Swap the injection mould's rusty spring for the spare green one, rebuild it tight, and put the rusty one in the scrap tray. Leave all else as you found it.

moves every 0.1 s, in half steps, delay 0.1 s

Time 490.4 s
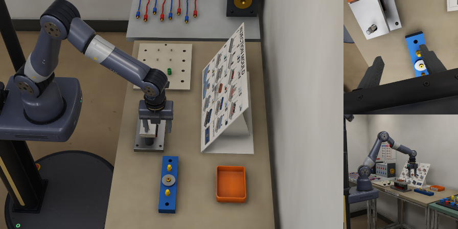C550 R475842527500600500600500494067e405741554

R472498603
R472504601
R476524589
R479548573
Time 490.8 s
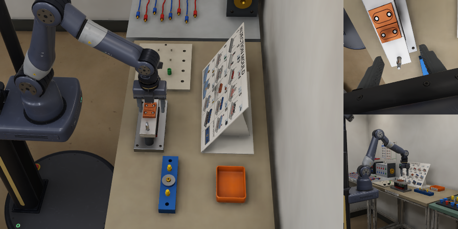C550 R470842546500600500600500494067e400738561

R488568540
R497572511
R500558500
R499538499
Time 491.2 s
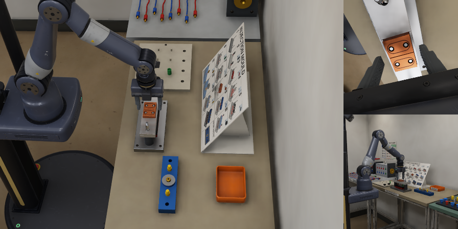C550 R467856556500600500600500494067e405740564

R499518499
hold
hold
R497498500501500499478
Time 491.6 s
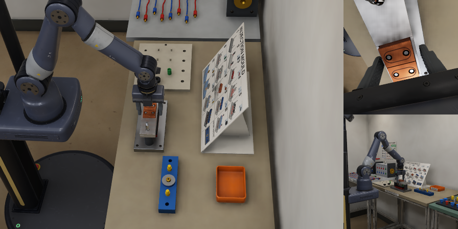C550 R467861556500600500600500494067e408742563

hold
hold
hold
hold
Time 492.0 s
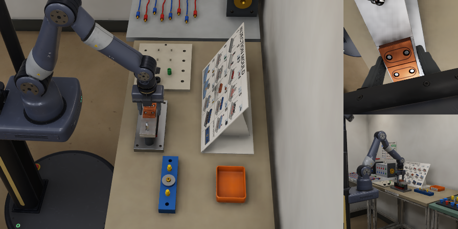C550 R467861556500600501600500494056e408742563

hold
R499484499
R499466499
R500450500
R500438500
R499432499
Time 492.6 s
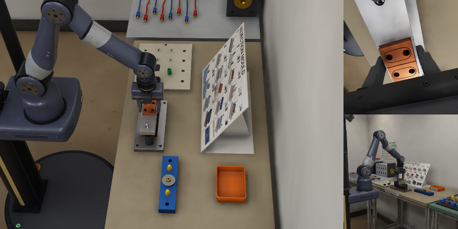C550 R467854557500600501600500494056e403739564

R499432496
R497436481
R495440462
R491462433
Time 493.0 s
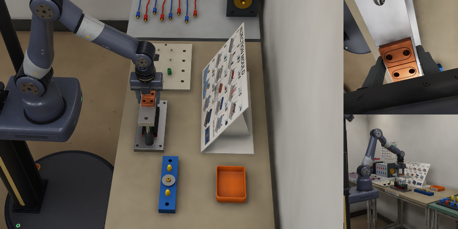C550 R467842555500600501600500494056e397737564

R489484407
R488496395499500501500
R488496395
R488494395
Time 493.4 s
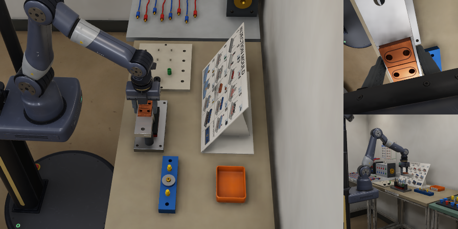C550 R465838534500600501600500494056e396737556

R487494396
R488498397
R488504397
R488520403
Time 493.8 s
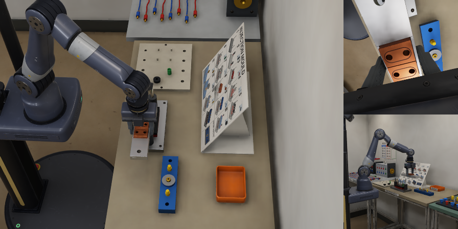C550 R463839514500600501600500494056e398739549

R490540412
R492566432
R494584454
R495594477
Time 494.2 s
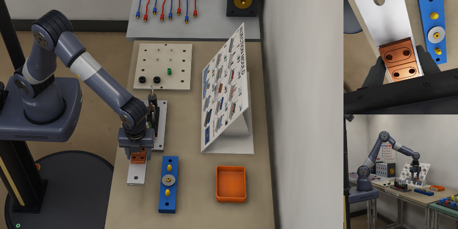C550 R461848495500600500600500494056e404745538

R499596493
R500592500
R498580504
R498554504
